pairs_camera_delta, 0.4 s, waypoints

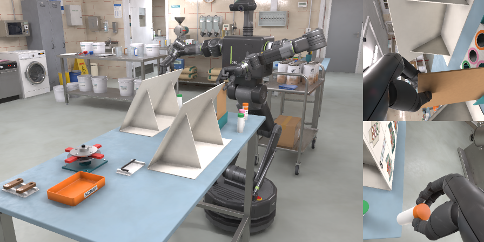R -86 -266 1981, 1 95 30, -78 20 -60, 23, tips 15 28 124, 24 65 125, 6 66 126, -10 43 56, -22 42 51. L 206 -165 1595, -36 79 -49, 92 22 -33, 0, tips 15 -39 124, 24 -50 126, 6 -52 125, -10 -43 56, -22 -41 51. Base. Camera 1380, -1 -95 -30

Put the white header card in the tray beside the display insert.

R: position x=+0 y=+0 z=+0 rotation rx=-0.1 ry=+0.0 rz=-0.1 grip=-15 thumb thumb_x=+2 thumb_y=+16 thumb_z=-5 index index_x=-1 index_y=-6 index_z=-2 middle middle_x=+0 middle_y=-10 middle_z=-3 ring ring_x=+0 ring_y=-1 ring_z=+1 little little_x=+0 little_y=+0 little_z=+0 | L: position x=+3 y=+0 z=-2 rotation rx=-0.2 ry=-1.9 rz=+0.4 thumb thumb_x=+4 thumb_y=-24 thumb_z=-10 index index_x=-3 index_y=+12 index_z=-5 middle middle_x=+0 middle_y=+10 middle_z=-5 ring ring_x=+0 ring_y=+0 ring_z=+0 little little_x=+1 little_y=+0 little_z=+1 | base forward=+0 left=+0 turn_left=+0.0
